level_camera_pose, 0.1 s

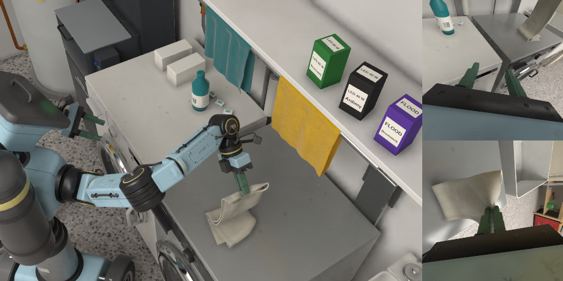R 139 1183 795, 32 80 -50, 44 -60 -67, 7. L -352 1275 1096, 89 45 -2, -6 7 -100, 58. Camera 1422, 3 77 64, 100 -3 0
R535796449532580450544440433007 L412819524589545498494507400058

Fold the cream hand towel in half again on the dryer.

R535785449538571441539430440005
